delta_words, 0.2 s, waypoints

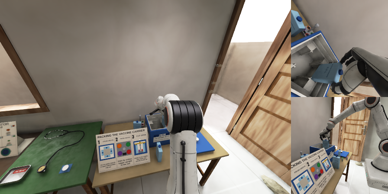R 197 609 767, 49 87 10, -20 0 98, 56, tips 21 14 177, 22 119 178, 9 64 89, -14 61 80, -31 59 72. Base. Camera 900, 0 47 88, 100 0 0

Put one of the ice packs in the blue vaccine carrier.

R down 22 near 1 tipaway 0 close 16t500525497i501476498m500500500r500500500l501500500
